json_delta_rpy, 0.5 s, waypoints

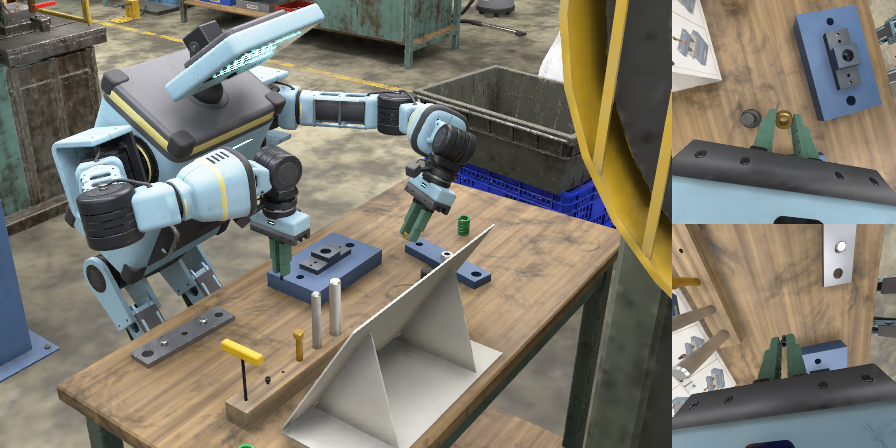R 456 -179 136, 0 -1 -100, -100 6 0, 9. L 575 109 120, -24 -41 -88, -87 50 0, 22. Base. Camera 1330 -1248 940, -51 73 -46, 82 57 -1

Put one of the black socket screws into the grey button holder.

{"right": {"position": {"x": -43.9, "y": 159.9, "z": -21.7}, "rotation": {"roll": 0.3, "pitch": 0.0, "yaw": 0.0}, "grip": 0.00}, "left": {"position": {"x": 0.0, "y": 0.0, "z": -0.2}, "grip": 0.00}}
